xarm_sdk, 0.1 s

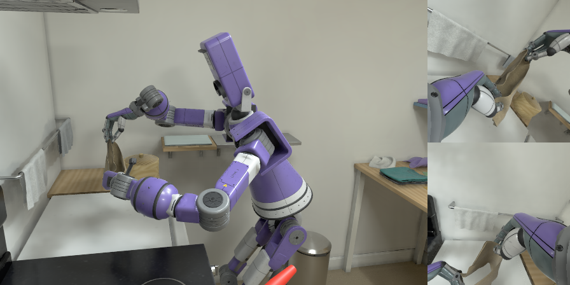R 570 4 342, 28 28 -92, 92 -36 17, 0, tips 15 42 123, 21 56 125, 4 55 125, -13 51 122. L 520 80 217, -37 -85 -38, -92 40 -2, 0, tips 15 -44 122, 21 -57 125, 4 -55 124, -13 -53 122. Base. Camera 380 1310 724, -15 -95 -29, -99 15 2
right.set_servo_cartesian([570.5, 4.4, 341.9, 169.4, -20.7, 72.2])
right.set_gripper_position(0)
right.move_thumb(15.4, 41.7, 122.9)
right.move_index(20.9, 56.3, 125.4)
right.move_middle(4.0, 55.0, 124.5)
right.move_ring(-12.7, 51.2, 121.7)
left.set_servo_cartesian([520.4, 79.9, 217.1, -177.6, -67.5, -115.8])
left.set_gripper_position(0)
left.move_thumb(15.1, -43.9, 121.7)
left.move_index(21.2, -56.7, 125.0)
left.move_middle(4.3, -55.2, 123.7)
left.move_ring(-13.0, -52.9, 122.0)
base.move(0.0, 0.0, 0.0)

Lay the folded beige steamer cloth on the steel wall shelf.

right.set_servo_cartesian([570.7, 3.7, 339.1, 169.4, -22.8, 70.7])
right.set_gripper_position(4)
right.move_thumb(16.5, 53.8, 118.3)
right.move_index(20.3, 46.9, 122.0)
right.move_middle(4.2, 51.3, 122.8)
left.set_servo_cartesian([519.9, 99.7, 227.9, -176.8, -62.6, -116.6])
left.move_thumb(16.5, -52.3, 118.6)
left.move_index(20.5, -47.9, 121.9)
left.move_middle(4.3, -54.2, 122.7)
base.move(0.0, -0.3, 0.0)
